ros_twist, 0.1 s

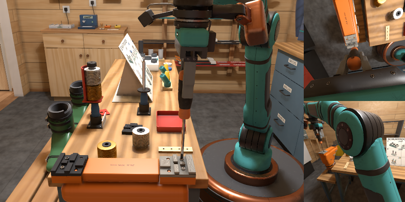R 831 -175 1112, 2 -1 -100, -93 -37 -1, 31. Camera 1338 -54 1292, -87 -33 -37, -36 93 1

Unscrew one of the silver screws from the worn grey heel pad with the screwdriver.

twist: {linear: {x: 0.001, y: -0.001, z: 0.040}, angular: {x: 0.01, y: 0.02, z: -0.12}}
gripper: {position: 0.022}
